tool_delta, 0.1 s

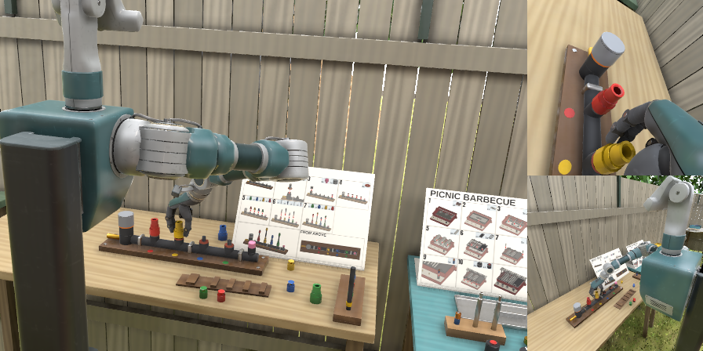R -222 658 1481, 1 100 0, -76 1 65, 37, tips 15 21 124, 24 73 126, 6 73 125, -10 40 66, -21 39 60. Base. Camera 745, 2 30 95, 100 -5 0

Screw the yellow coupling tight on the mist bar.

R500501500500500467499t500499500i500500500m500501500r500500499l500500500 B500500500
